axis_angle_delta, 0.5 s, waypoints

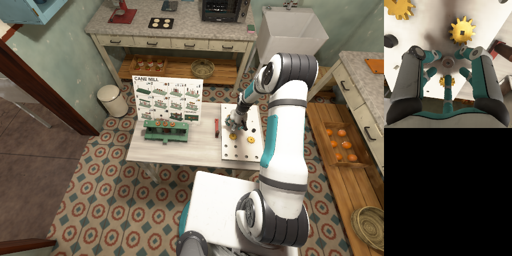R 585 43 34, 0 0 -100, 52 85 0, 54, tips 0 -35 146, 33 -11 146, 21 29 146, -20 28 147, -33 -11 146. Base. Camera 8 201 926, 49 10 -87, 20 -98 0

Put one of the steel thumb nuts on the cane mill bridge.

position: 0.0 0.0 -1.8; rotation: 0.08 -0.98 -0.18 0.1; gripper: 3.9; thumb: 0.0 0.8 0.0; index: -0.7 0.3 0.0; middle: -0.4 -0.5 0.0; ring: 0.5 -0.7 0.0; little: 0.7 0.3 0.0
base: 0.0 0.0 0.0
